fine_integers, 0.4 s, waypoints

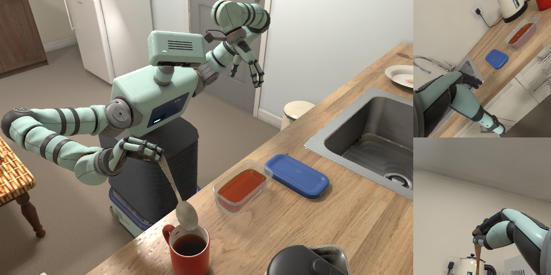R 632 -381 199, 87 49 -3, 19 -27 94, 0, tips 13 34 104, 21 43 105, 4 43 105. L 503 65 164, 0 0 -100, -100 0 0, 81, tips 13 10 103, 18 -89 104, 3 -90 105. Camera 1048 -660 616, -56 57 -60, 71 70 0
63246,-38099,19903,12587,15018,17745,0,1307,3443,10440,2137,4257,10531,407,4301,10515,50255,6468,16446,22221,-22202,13,8060,1270,1029,10332,1784,-8902,10427,343,-8951,10525

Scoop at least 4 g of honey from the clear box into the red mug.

62801,-32655,18080,11782,12987,16481,11,1707,6144,8940,1538,2659,9731,423,3100,9812,50287,6482,16418,22218,-22199,4,8060,1270,1029,10332,1784,-8902,10427,343,-8951,10525
